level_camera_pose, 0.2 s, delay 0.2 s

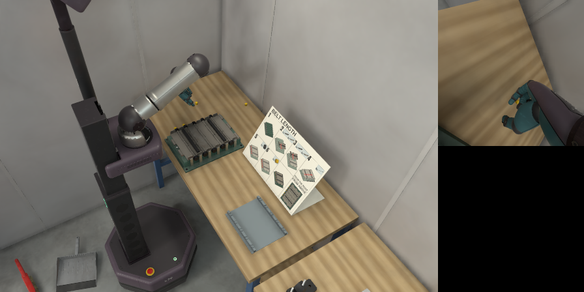R -149 1428 1556, 56 80 -20, -48 51 72, 15, tips 15 26 125, 15 68 125, 7 43 74, -10 40 66, -22 39 59. Base. Camera 1488, 0 75 66, 100 -1 0
R463857639556580480452551572015t500500500i500500500m500500500r500500500l500500500 B500500500

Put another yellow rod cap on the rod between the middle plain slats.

R468857652531595510449508586015m500500499
